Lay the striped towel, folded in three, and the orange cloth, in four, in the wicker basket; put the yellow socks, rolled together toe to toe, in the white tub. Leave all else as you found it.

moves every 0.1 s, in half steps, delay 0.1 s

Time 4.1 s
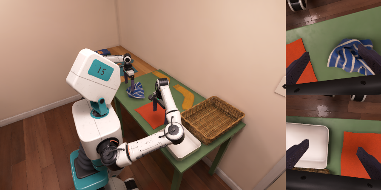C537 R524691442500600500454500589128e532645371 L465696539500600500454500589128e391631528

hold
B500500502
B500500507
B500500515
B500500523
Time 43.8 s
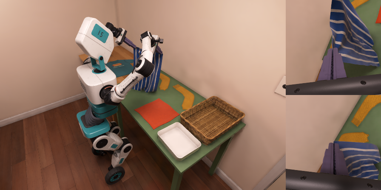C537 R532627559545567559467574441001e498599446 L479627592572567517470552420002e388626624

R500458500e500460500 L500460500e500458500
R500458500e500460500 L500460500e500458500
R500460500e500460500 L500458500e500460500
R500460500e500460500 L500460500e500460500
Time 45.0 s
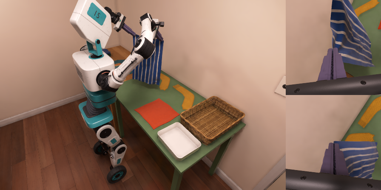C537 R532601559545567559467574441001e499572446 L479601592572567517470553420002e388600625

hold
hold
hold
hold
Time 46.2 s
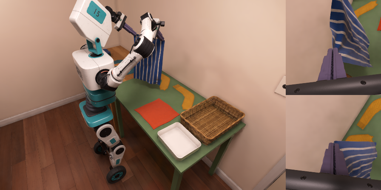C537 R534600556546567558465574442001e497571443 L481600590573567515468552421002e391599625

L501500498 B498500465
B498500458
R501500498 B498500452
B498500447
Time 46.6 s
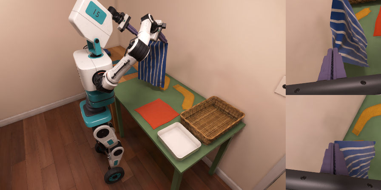C537 R538600541552567553460574446001e490571433 L490600580574567507460552425002e404599625

B498500443
B497500438
B497500434
L501498498 B497501430
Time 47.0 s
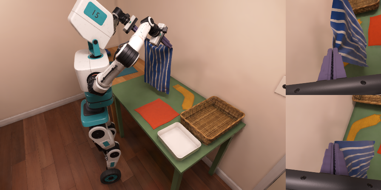C537 R543600516561567543451574454001e477571418 L503600563574567494447552433002e426599622

B496501426
R500500500500502500500 L500500500500502500500 B496500423
B497500421
R499500497 B497500420
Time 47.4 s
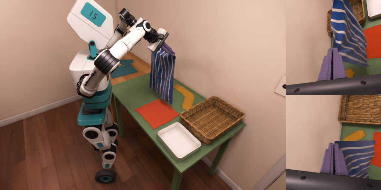C537 R543600483569567528442574467001e456571402 L514600538571567477433552447002e453599613

B496500418
B496500417
B496501417
B496501417
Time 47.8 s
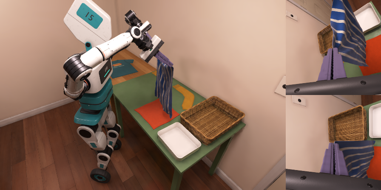C537 R533600447574567510435574482001e429571391 L519600508563567460422552466002e479599596

B496500418
B497500419
B497500421
B496500423
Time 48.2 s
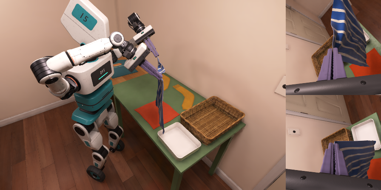C537 R515600415574567491433574499001e401571387 L517600478551567446416552486002e500599573

B496500426
B497500429
B497500433
R502500501 B497501437
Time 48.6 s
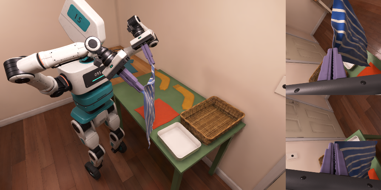C537 R492600391570567474435574515001e374571390 L508600451537567435415553506002e514599548

B497501442
B498500447
B498500452
L500500500 B498500457
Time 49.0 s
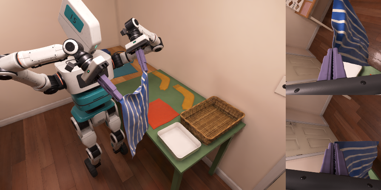C537 R471600376564567462438574526001e355571396 L498600432525567430418553521002e520599526

R502500501 B498500463
B499500470
B499500476
B499500482
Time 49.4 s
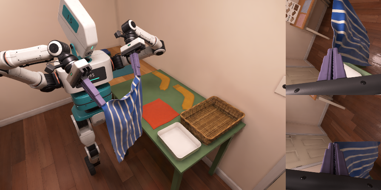C537 R456600368559567455442574533001e343571402 L489600421516567427421553531002e522599512

R502500501 L502500501 B500500489
hold
B504500499
B512500500
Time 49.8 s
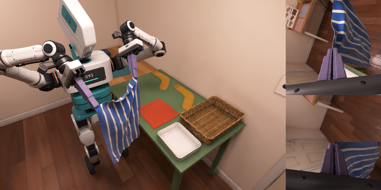C537 R451600366557567453443574535001e340571404 L486600418514567427422553533002e523599508

B522500500
R503504495502498501500 B532500501
B540500501
B548500500
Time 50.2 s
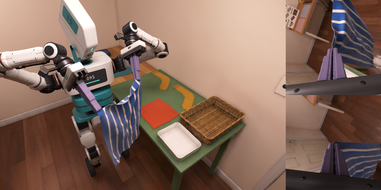C537 R456600359558567453443574535001e344571396 L491600411514567427422553533002e527599500

B554500500
B559500501
B563500501
B566500501
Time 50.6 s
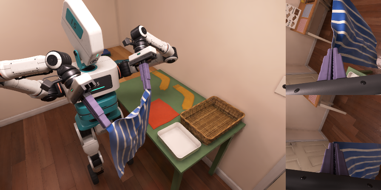C537 R468600339558567453442574535001e356571376 L503600391514567427422553533002e539599481

L500500500 B568500501
B568500501
B566500501
B563500501
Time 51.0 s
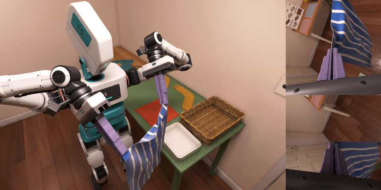C537 R484600314558567454442574535001e372571351 L519600366514567427422553533002e555599455

B559500501
B554500500
B548500500
B541500501
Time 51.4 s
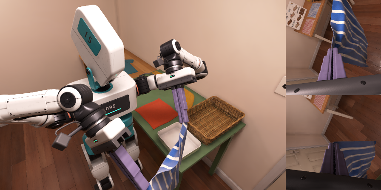C537 R499600291558567454442574535001e386571328 L533600343514567427421552533002e569599433

B533500501
B523500500
B514500500
hold
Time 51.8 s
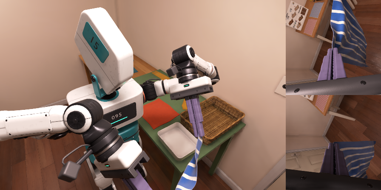C537 R507600278558567454442574535001e394571315 L541600330514567427421552533002e576599420

B501500504
B500500510
B501500517
B502500524
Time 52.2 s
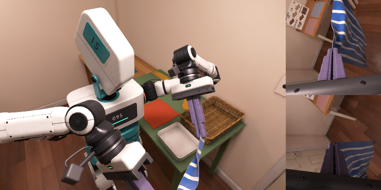C537 R509600278559567455442574534001e396571313 L542600331515567427421553532002e577599421

L502500501500498500500 B503500530
R502500501 B504500536
B504500543
B504500549
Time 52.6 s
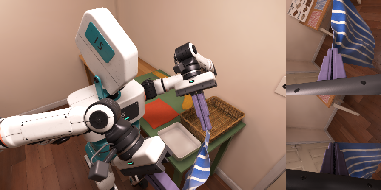C537 R521600283562567460439574528001e406571308 L550600339522567429418553524002e576599432

B504500554
L501500503 B504501558
B505501563
B505500567
